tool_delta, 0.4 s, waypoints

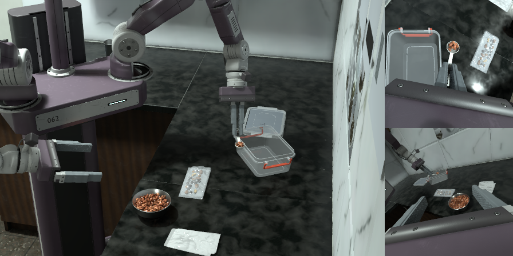R -259 825 1266, 89 27 37, 34 15 -93, 110. L 153 921 1597, 2 87 -49, -100 -1 -7, 9. Camera 1036, 0 49 87, 100 -1 0

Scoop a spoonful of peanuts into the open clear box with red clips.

R500500500 L457445480512500481497
